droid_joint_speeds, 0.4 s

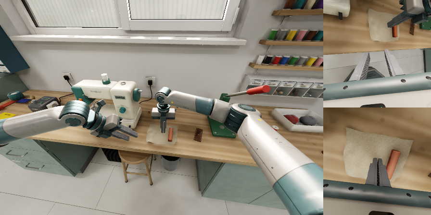R joints 80 7 -85 81 -101 92 -110, 622 56 36, 0 0 -100, 6 -100 0, 2. L joints 66 69 -65 140 77 -63 80, 480 204 134, 33 -49 -81, 6 -84 53, 44. Torso joints 629. Base. Camera 142 12 588, 79 9 -61, 11 -99 0

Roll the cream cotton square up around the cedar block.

[0.04, 0.08, 0.04, 0.08, 0.05, 0.05, 0.11, 0.68, 0.00, 0.00, 0.00, 0.00, 0.00, 0.00, 0.00, 0.66, 0.000, 0.000, 0.000, 0.000]
